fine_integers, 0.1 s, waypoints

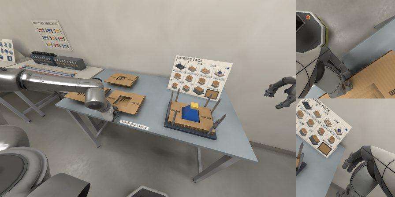R 581 -433 263, 8 1 -100, 99 -8 8, 56, tips 13 15 134, 26 87 135, 7 87 135, -11 43 71. L 504 330 67, 85 -4 -53, 53 -2 85, 4, tips 16 -37 134, 26 -57 135, 7 -58 135, -11 -44 66. Base. Head 14 41. Camera 136 20 553, 73 19 -66, 25 -97 0
58137,-43335,26339,22756,20954,1037,5606,1270,1459,13376,2572,8680,13543,696,8689,13524,-1066,4336,7081,50399,33005,6696,16359,15674,8615,396,1638,-3704,13352,2555,-5677,13548,672,-5761,13461,-1070,-4388,6614,0,0,0,2498,7215

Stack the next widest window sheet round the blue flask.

58064,-43348,26410,22757,20981,1087,5625,1304,1481,13377,2569,8581,13520,692,8627,13529,-1068,4340,7048,50399,33005,13696,14846,14201,9941,0,1812,-5808,12582,2275,-4534,13074,593,-4852,13000,-1070,-4506,6118,-7,-51,-2,2478,7217
